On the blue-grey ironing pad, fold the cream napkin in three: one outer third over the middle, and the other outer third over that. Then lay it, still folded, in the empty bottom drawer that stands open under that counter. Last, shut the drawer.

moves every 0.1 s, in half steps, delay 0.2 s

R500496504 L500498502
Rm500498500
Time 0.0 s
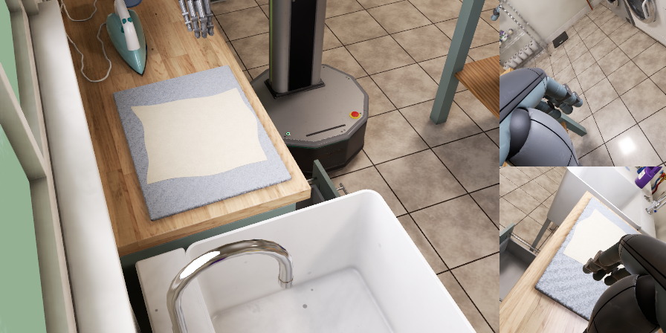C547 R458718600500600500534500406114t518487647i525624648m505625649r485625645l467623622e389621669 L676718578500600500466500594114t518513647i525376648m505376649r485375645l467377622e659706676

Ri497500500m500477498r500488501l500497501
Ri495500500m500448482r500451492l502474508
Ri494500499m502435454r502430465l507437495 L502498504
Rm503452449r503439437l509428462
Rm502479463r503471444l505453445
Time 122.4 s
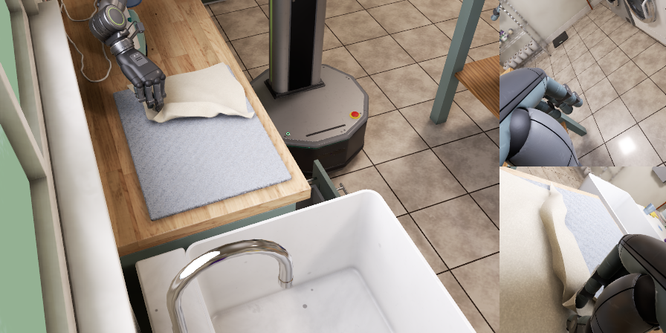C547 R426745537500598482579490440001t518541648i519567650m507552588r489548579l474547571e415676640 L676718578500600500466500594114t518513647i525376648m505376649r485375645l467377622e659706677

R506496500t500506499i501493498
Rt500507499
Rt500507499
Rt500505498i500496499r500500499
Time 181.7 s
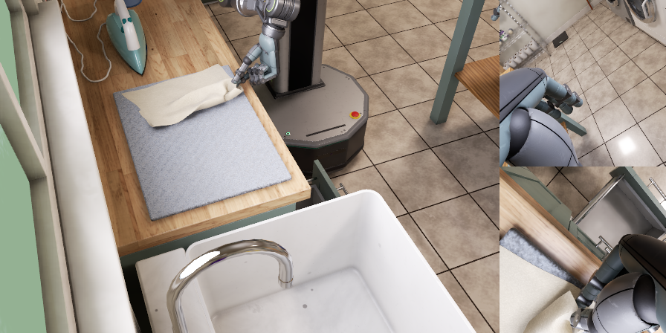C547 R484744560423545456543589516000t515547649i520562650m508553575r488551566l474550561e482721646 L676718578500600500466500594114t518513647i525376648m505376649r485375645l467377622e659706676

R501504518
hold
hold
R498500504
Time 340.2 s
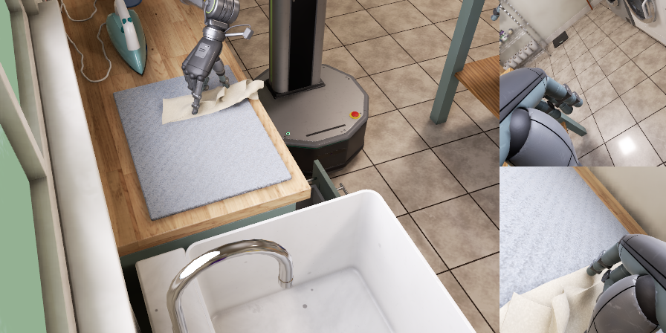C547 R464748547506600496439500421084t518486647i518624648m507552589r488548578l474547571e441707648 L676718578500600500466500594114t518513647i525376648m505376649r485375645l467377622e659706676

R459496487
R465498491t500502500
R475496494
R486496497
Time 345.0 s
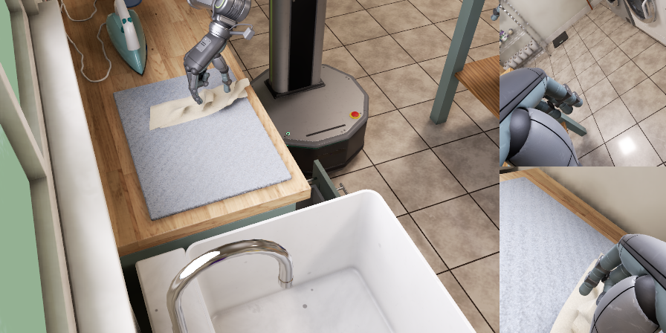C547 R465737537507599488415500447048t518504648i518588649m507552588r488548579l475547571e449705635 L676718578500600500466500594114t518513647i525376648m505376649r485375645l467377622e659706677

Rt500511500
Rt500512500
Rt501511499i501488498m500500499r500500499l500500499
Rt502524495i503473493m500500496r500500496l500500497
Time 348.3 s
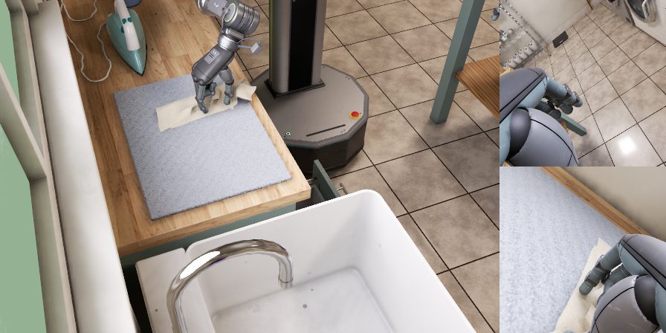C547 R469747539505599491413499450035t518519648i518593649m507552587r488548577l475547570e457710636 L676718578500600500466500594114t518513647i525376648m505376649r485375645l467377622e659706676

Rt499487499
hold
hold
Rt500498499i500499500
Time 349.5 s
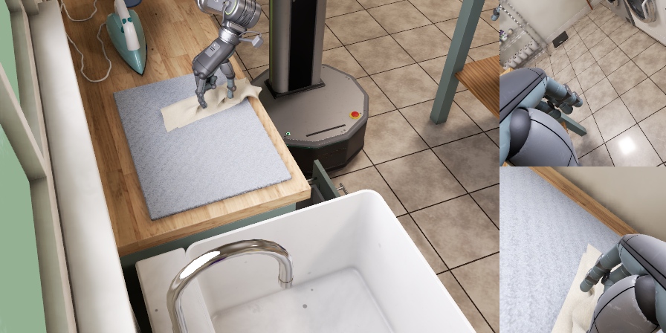C547 R469742539505599491413499451047t518511649i518599650m507551586r489547577l475547569e456709635 L676718578500600500466500594114t518513647i525376648m505376649r485375645l467377622e659706677

Rr500500501
hold
R506494502498502506500t500504500i500498500
R516484497496506520500t500508500i500495500
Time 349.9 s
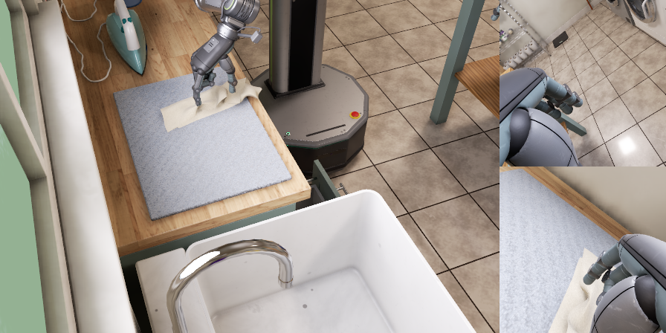C547 R469739539505599491413499451058t518504648i518608649m507552588r489548578l474547571e455707634 L676718578500600500466500594114t518513647i525376648m505376649r485375645l467377622e659706676

R529474492492508533500t500511500i500491500
R539466489489512543500t500512500i500490500
R545464489490514549500t500511500i500489500
R545468491488514551500t500510500i500489500
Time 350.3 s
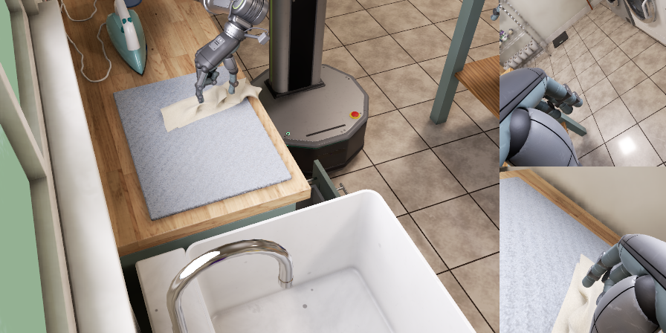C547 R471737538494599488412489453046t518512648i518601649m507552589r489548579l474547571e461709633 L676718578500600500466500594114t518513647i525376648m505376649r485375645l467377622e659706676

R546474493488514551500t500509500i500489500
R546482493488514551500t500509500i500489500
R546488493488514553500t501505499i501492499m500500499r500500499
R548496494490514553500t500498500i500499500m500501500r499500500
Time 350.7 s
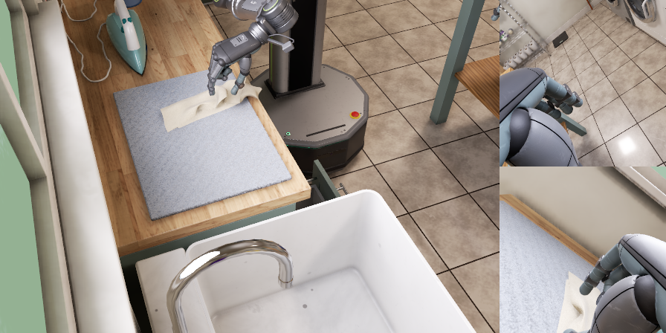C547 R476732536468593484415464461027t518525648i518588649m507552588r489548579l474547571e480713631 L676718578500600500466500594114t518513647i525376648m505376649r485375645l467377622e659706676

R548502494490512553500t500499500i500498500
R548506496488512551500i499500500m500500501
R548510496488512551500t501515497i501484496m500500498r500501498l501500499
R548512496488512551500t500501500i500499500m500499500r501500500l501500500
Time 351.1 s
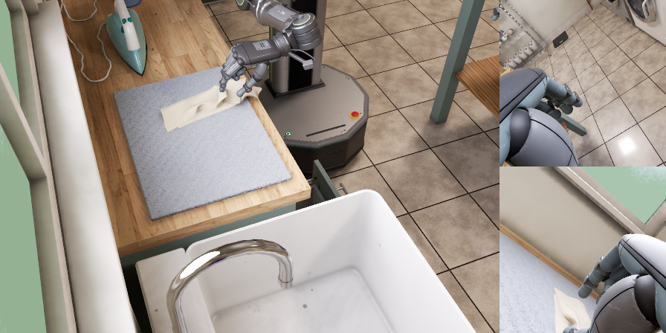C547 R482731534443580483426440470024t518526648i518583649m507552588r488547579l474547571e497715631 L676718578500600500466500594114t518513647i525376648m505376649r485375645l467377622e659706677

R542512495489510545500t500501501
R528508498492506531500m500500501r500500501
R514502499
hold
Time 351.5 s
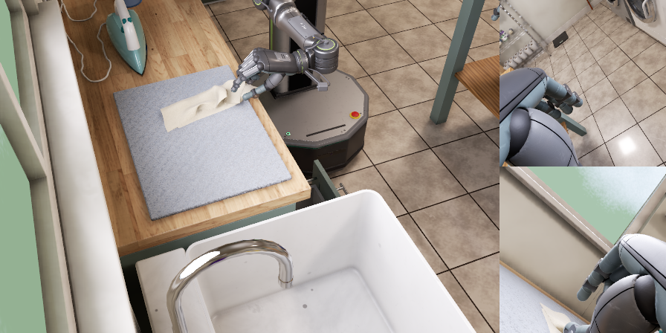C547 R488732533423561483443421478018t518530648i519580649m507551588r489548578l475547570e510712628 L676718578500600500466500594114t518513647i525376648m505376649r485375645l467377622e659706677

hold
hold
hold
R520496529508490499500
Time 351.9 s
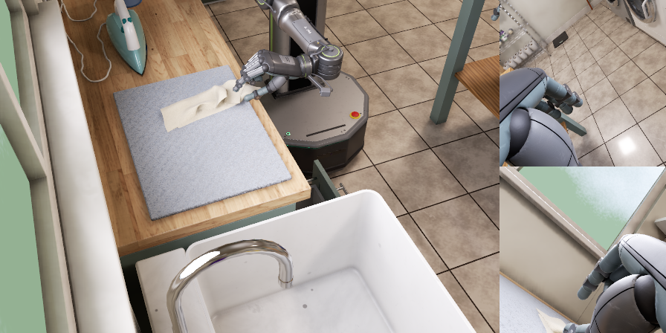C547 R489732533420557483446418480019t518530648i518581649m507552588r488548579l475547571e512710626 L676718579500600500466500594114t518513647i525376648m505376649r485375645l467377622e659706677

R538492557516480501500
R552490584522472500500
R551488594524468502500
R544492601524468502500
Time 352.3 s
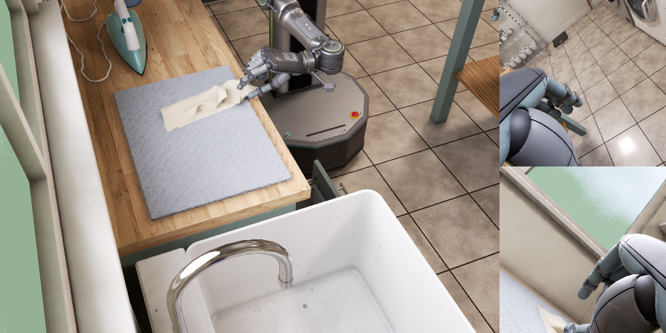C547 R493732537421559481447420472019t518530648i518581649m507552588r488548579l475547571e513713631 L676718578500600500466500594114t518513647i525376648m505376649r485375645l467377622e659706677

R532498604526468504500
R520502601525468506500
R509504594525470506500
R501502568
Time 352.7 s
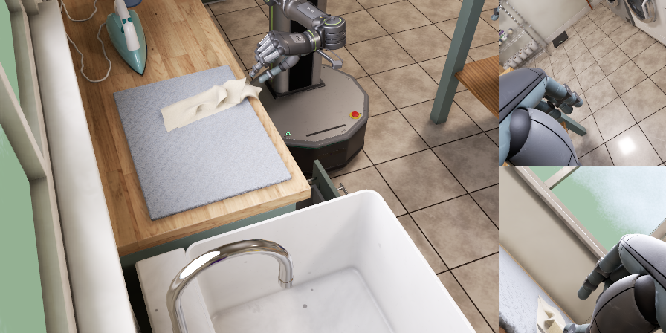C547 R500732552425561476454425453019t518530648i518581649m507552588r488548579l475547571e516723654 L676718579500600500466500594114t518513647i525376648m505376649r485375645l467377622e659706677

R497500540508488503500
R497498516
hold
hold
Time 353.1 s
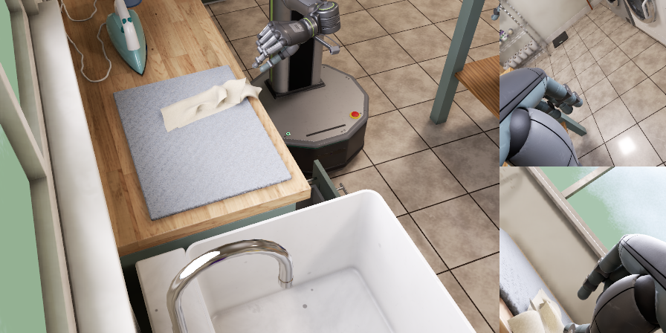C547 R501732562426562473461428442019t518530648i518581649m507552588r488548579l475547571e518726672 L676718579500600500466500594114t518513647i525376648m505376649r485375645l467377622e659706676

hold
hold
hold
R498500502
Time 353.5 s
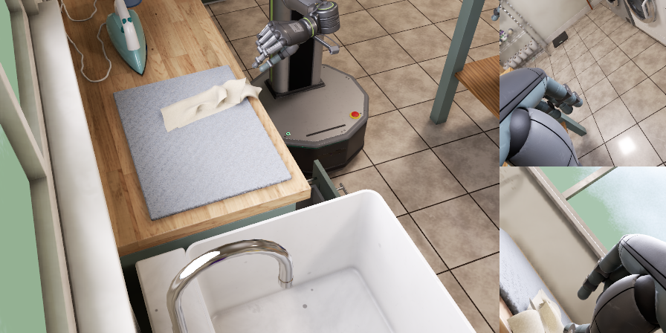C547 R501732562426562473462428441019t518530648i518581649m507552588r488548579l475547571e518726673 L676718578500600500466500594114t518513647i525376648m505376649r485375645l467377622e659706676

hold
hold
R498500502
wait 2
R495500482488508501500
R491502463476516502500
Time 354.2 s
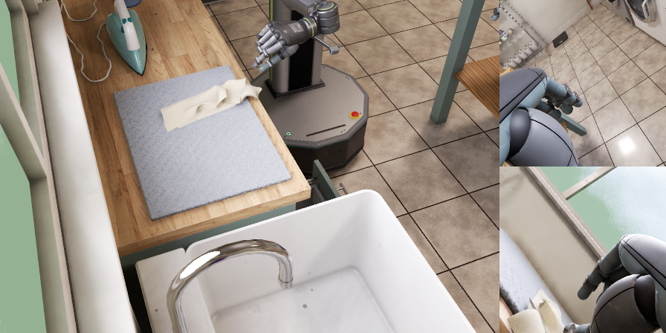C547 R501732562426562473462428441019t518530648i518581649m507552588r488548579l475547571e518726673 L676718579500600500466500594114t518513647i525376648m505376649r485375645l467377622e659706676

R490502445466522503500
R489502439462524501500
R489500437460524501500
R487500439460524501500
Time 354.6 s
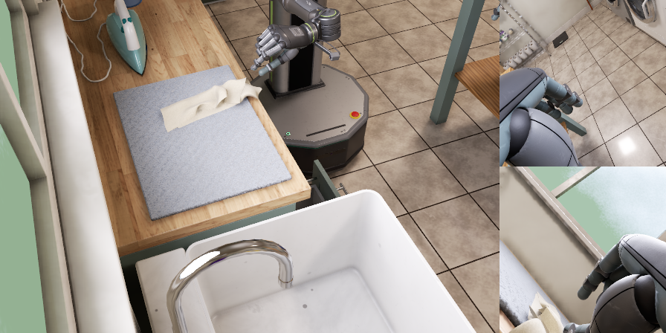C547 R500733557424558472459423451019t518530648i518581649m507552588r488548579l475547571e517726666 L676718579500600500466500594114t518513647i525376648m505376649r485375645l467377622e659706676

R479506439460524501500
R470512444462522501500
R454522449464520501500
R443528458466518503500
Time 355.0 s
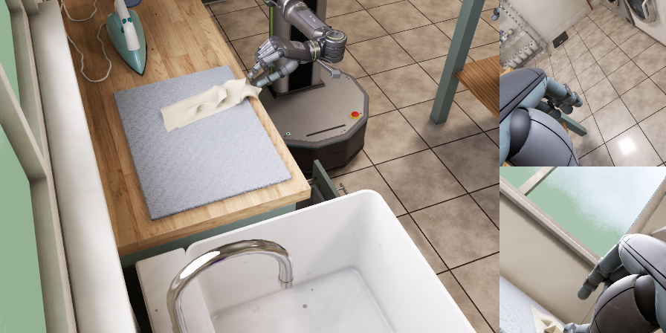C547 R498733547419551470455414475019t518530648i518581649m507552588r488548579l475547571e516721649 L676718578500600500466500594114t518513647i525376648m505376649r485375645l467377622e659706676

R443532468472514502500
R448532478480510502500
R461530487488506499500
R472526496
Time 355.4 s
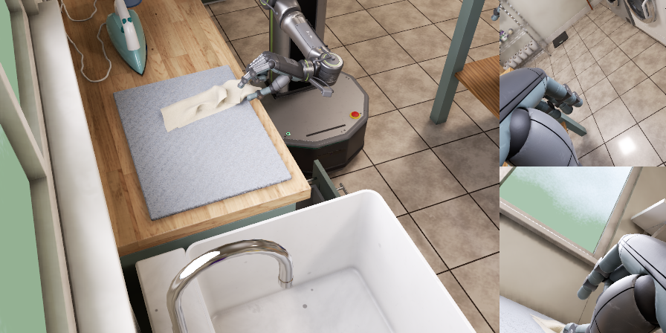C547 R490738540416544469455411496019t518530648i518581649m507552588r488548579l475547571e514714633 L676718578500600500466500594114t518513647i525376648m505376649r485375645l467377622e659706677

R482518501
hold
R496502502
hold
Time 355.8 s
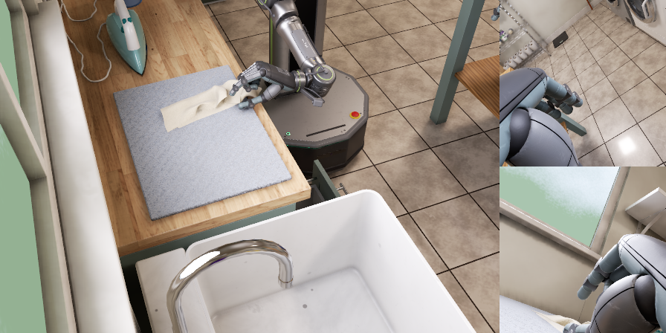C547 R485742538415542469455411502019t518530648i518581649m507552588r488548579l475547571e513711628 L676718578500600500466500594114t518513647i525376648m505376649r485375645l467377622e659706677

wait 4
R500496502
hold
hold
R504498506
R509498511
R507498516
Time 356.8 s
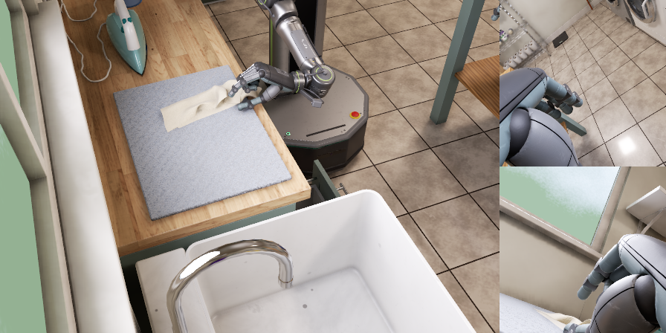C547 R485743538415542469455411502019t518530648i518581649m507552588r488548579l475547571e513711628 L676718578500600500466500594114t518513647i525376648m505376649r485375645l467377622e659706677

R499498518
R491496519
R487496519
R485494519
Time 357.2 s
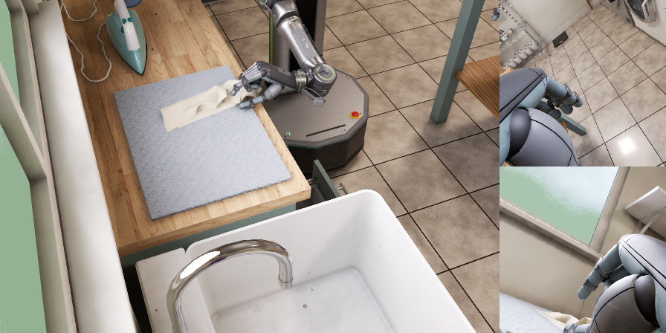C547 R486743539415542469455411502019t518530648i518581649m507552588r488548579l475547571e513712629 L676718578500600500466500594114t518513647i525376648m505376649r485375645l467377622e659706677

R483492517
hold
hold
hold
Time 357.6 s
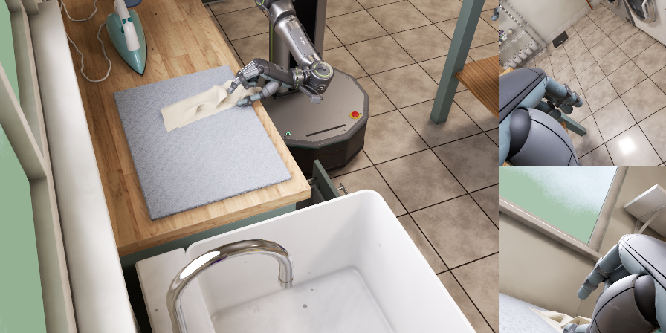C547 R484742542415543469455411502019t518530648i518581649m507552588r488548579l475547571e511715633 L676718578500600500466500594114t518513647i525376648m505376649r485375645l467377622e659706677

hold
hold
R497498508486508495500
R493500513473514490500
R491500517463518487500
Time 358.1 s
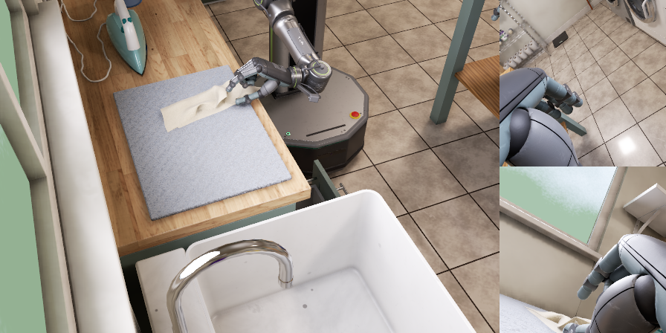C547 R483742542415542469455411502019t518530648i518581649m507552588r488548579l475547571e510715634 L676718578500600500466500594114t518513647i525376648m505376649r485375645l467377622e659706677

R489500517461520487500
R491498515471516490500
R495496510481510493500
hold
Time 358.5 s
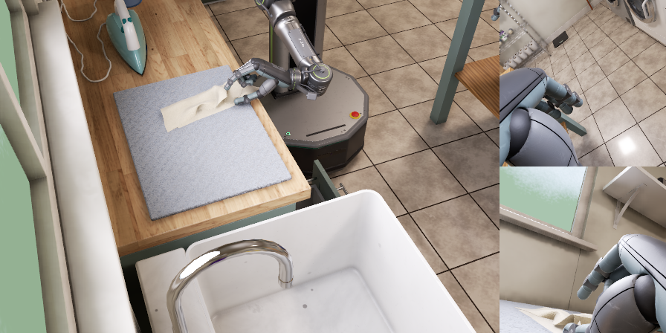C547 R482742544415542469450416522019t518530648i518581649m507552588r488548579l475547571e511713630 L676718578500600500466500594114t518513647i525376648m505376649r485375645l467377622e659706677

R498498504498502498500
hold
R500498502
R502496502
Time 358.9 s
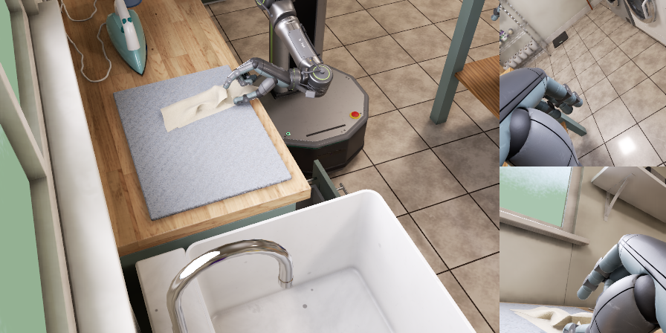C547 R481742545415542469449419528019t518530648i518581649m507552588r488548579l475547571e511712628 L676718578500600500466500594114t518513647i525376648m505376649r485375645l467377622e659706677

R508490493
R515482487502498500500
R519474485510494499500
R517472487520488498500
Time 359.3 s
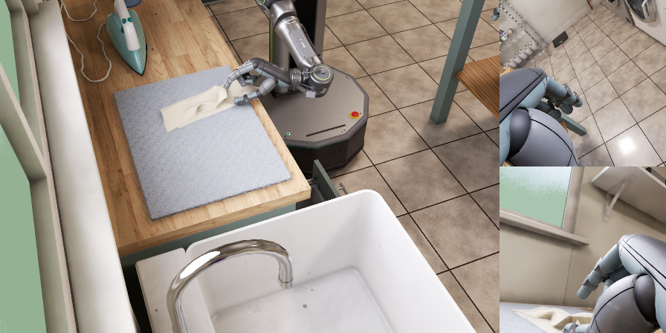C547 R482742545415542469450418528019t518530648i518581649m507552588r488548579l475547571e512711628 L676718578500600500466500594114t518513647i525376648m505376649r485375645l467377622e659706677

R514472493530484500500
R510472497538478501500
R510472499542476501500
R508472501542476501500
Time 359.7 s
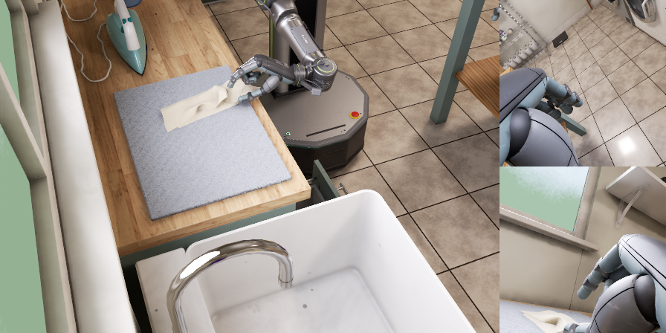C547 R485738542417546469448416516019t518530648i518581649m507552588r488548579l475547571e512712630 L676718578500600500466500594114t518513647i525376648m505376649r485375645l467377622e659706677

R508472501542476501500
R508476501542474501500
R506478504542472501500
R506482506540470501500
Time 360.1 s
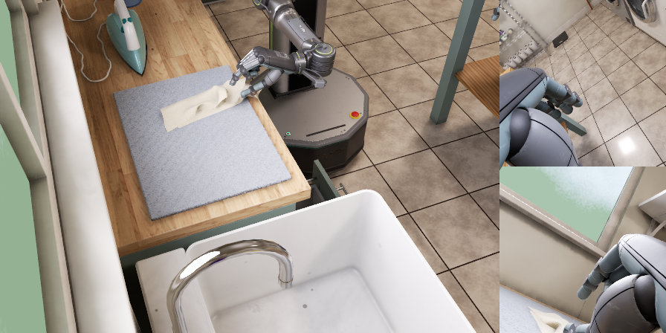C547 R487735542421554471447416489019t518530648i518581649m507552588r488548579l475547571e509718639 L676718579500600500466500594114t518513647i525376648m505376649r485375645l467377622e659706677

R503484508540470501500
R503486508538468501500
R501488508538466499500
R501492508538466499500
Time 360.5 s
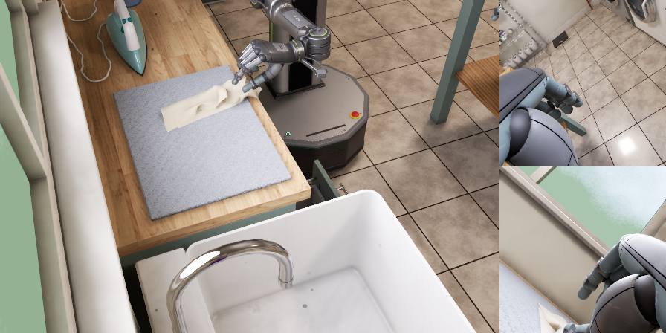C547 R488733542425561472450422462019t518530648i518581649m507552588r488548579l475547571e506722647 L676718578500600500466500594114t518513647i525376648m505376649r485375645l467377622e659706677

R499492508536466497500
R499494508536466497500
R499494510536466497500
R499496508538466499500
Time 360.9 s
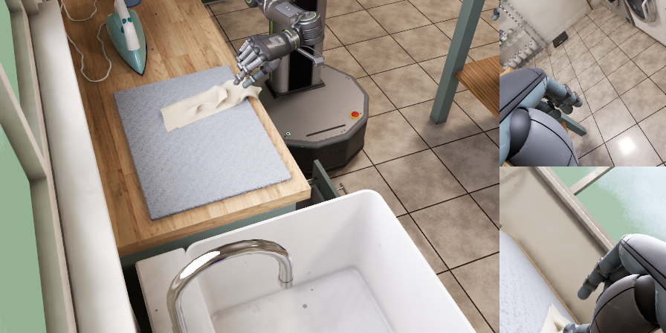C547 R488732543431567473459433439019t518530648i518581649m507552588r488548579l475547571e502724653 L676718578500600500466500594114t518513647i525376648m505376649r485375645l467377622e659706676

R499496508538468499500
R498498506538466499500
R498498506536466497500
R497500508534464499500
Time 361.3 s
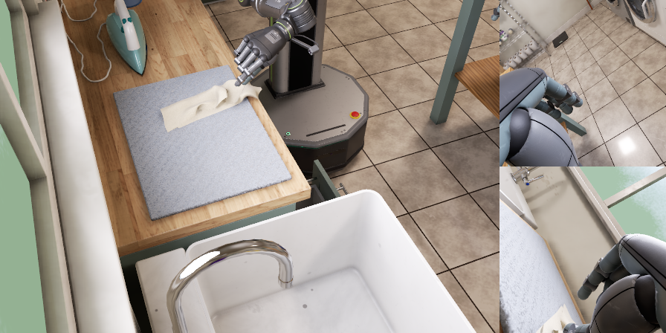C547 R488732544436573476471448420019t518530648i518581649m507552588r488548579l475547571e496725656 L676718578500600500466500594114t518513647i525376648m505376649r485375645l467377622e659706676

R497500508532460500500
R497502508528458500500
R496502506528458500500
R494502506526458502500
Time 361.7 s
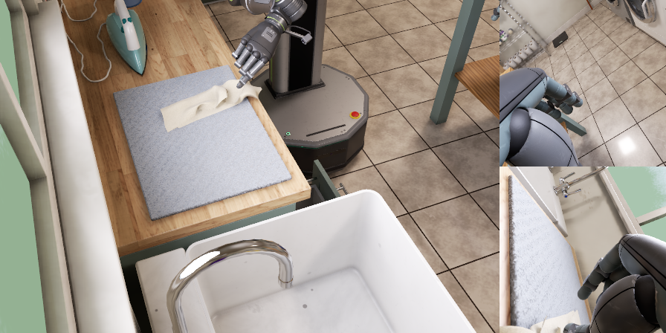C547 R488732545441577478488464407019t518530648i518581649m507552588r488548579l475547571e489725656 L676718578500600500466500594114t518513647i525376648m505376649r485375645l467377622e659706676

R494504506528458502500
R494506506528458502500
R494506506528458500500
R492506505528458500500
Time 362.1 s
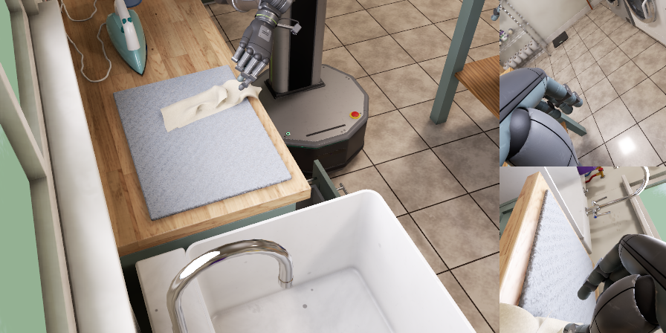C547 R488733546445580476510479403019t518530648i518581649m507552588r488548579l475547571e478724655 L676718578500600500466500594114t518513647i525376648m505376649r485375645l467377622e659706676

R492506505528458500500
R492504505528460500500
R494502504520470500500
hold
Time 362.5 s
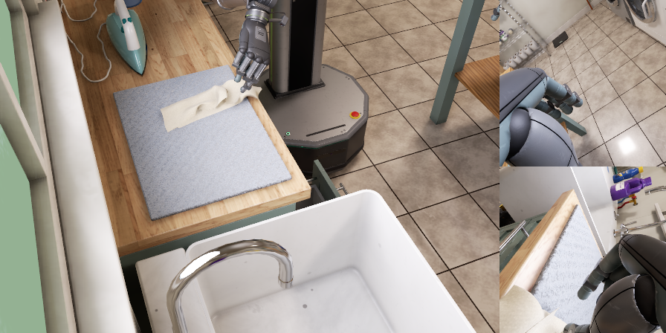C547 R487735546449583477533493406019t518530648i518581649m507552588r488548579l475547571e466720653 L676718578500600500466500594114t518513647i525376648m505376649r485375645l467377622e659706676

hold
hold
hold
hold
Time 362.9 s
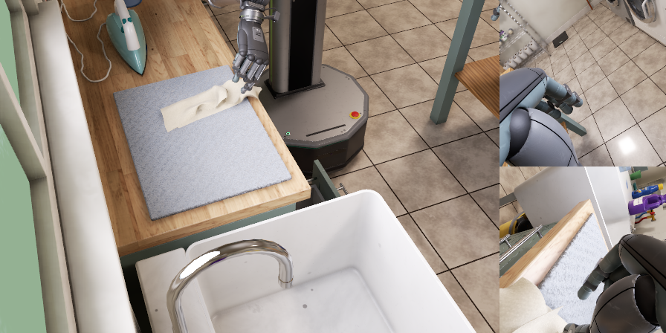C547 R487735547451584477542500409019t518530648i518581649m507552588r488548579l475547571e460717650 L676718578500600500466500594114t518513647i525376648m505376649r485375645l467377622e659706676

R498506498506488502500
R498512496514476505500
R495518492519466509500
R495518492521462510500
R495518492523462510500
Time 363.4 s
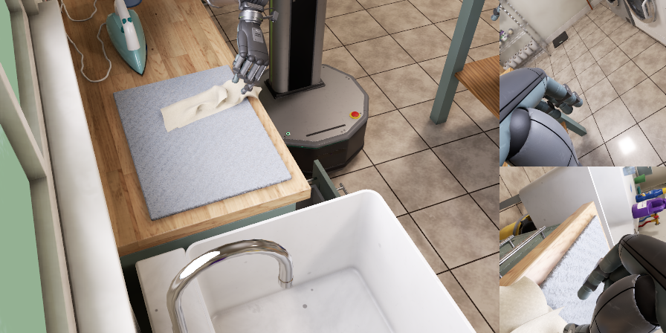C547 R486736546452585477547503412019t518530648i518581649m507552588r488548579l475547571e458716649 L676718578500600500466500594114t518513647i525376648m505376649r485375645l467377622e659706676

R495518492523462508500
R496522494519468507500
R496526494514474505500
R498530496
